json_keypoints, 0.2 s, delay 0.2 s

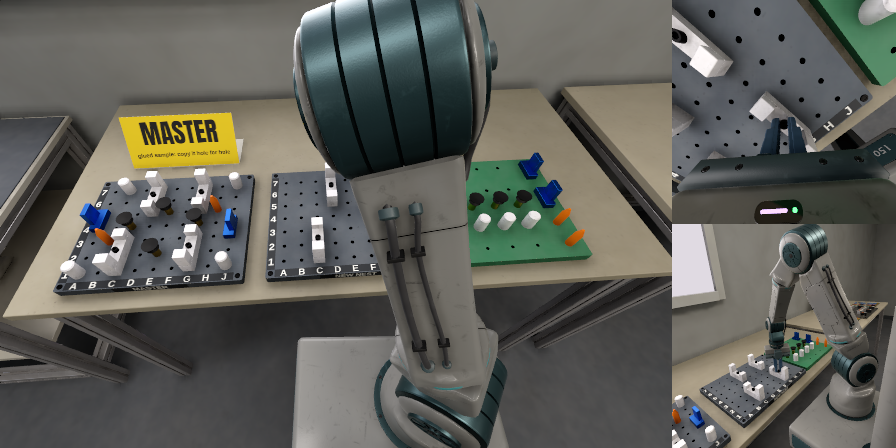R 396 23 60, 1 1 -100, -62 -78 -1, 10. Base. Head -1 54. Camera -3 149 645, 58 -1 -81, -1 -100 0
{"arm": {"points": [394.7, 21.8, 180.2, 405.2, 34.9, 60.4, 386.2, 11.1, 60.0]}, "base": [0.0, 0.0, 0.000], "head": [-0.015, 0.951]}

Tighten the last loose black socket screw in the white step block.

{"arm": {"points": [394.5, 23.0, 180.1, 405.7, 24.1, 60.2, 385.3, 23.8, 60.0]}, "head": [-0.017, 0.949]}
